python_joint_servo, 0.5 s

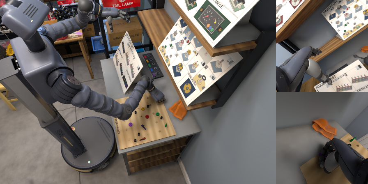R joints 38 24 -53 69 4 -85 121, 614 -278 5, 24 5 -97, 21 -98 0, 0, tips 18 35 106, 19 53 108, 7 43 71, -9 40 63, -21 39 57. L joints 73 25 -41 125 42 -100 47, 511 45 491, 38 -15 -91, -85 34 -41, 96, tips 15 12 123, 21 -106 124, 4 -106 125, -13 -107 122, -28 -104 102. Torso joints 790. Base. Camera 74 -769 1082, 33 48 -81, 82 -57 -1
right.servo_j([0.659, 0.415, -0.929, 1.204, 0.074, -1.482, 2.109])
right.gripper.move(0.000)
right.move_thumb(0.018, 0.035, 0.106)
right.move_index(0.019, 0.053, 0.108)
right.move_middle(0.007, 0.043, 0.071)
right.move_ring(-0.009, 0.040, 0.063)
right.move_little(-0.021, 0.039, 0.057)
left.servo_j([1.270, 0.429, -0.716, 2.183, 0.733, -1.745, 0.814])
left.gripper.move(0.096)
left.move_thumb(0.015, 0.012, 0.123)
left.move_index(0.021, -0.106, 0.124)
left.move_middle(0.004, -0.106, 0.125)
left.move_ring(-0.013, -0.107, 0.122)
left.move_little(-0.028, -0.104, 0.102)
torso.move(0.790)
base.move(0.000, 0.000, 0.000)

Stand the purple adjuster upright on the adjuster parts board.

right.servo_j([0.661, 0.435, -0.919, 1.255, 0.083, -1.514, 2.090])
right.move_thumb(0.018, 0.039, 0.104)
right.move_index(0.020, 0.049, 0.106)
right.move_middle(0.007, 0.043, 0.066)
right.move_ring(-0.009, 0.040, 0.059)
right.move_little(-0.021, 0.039, 0.054)
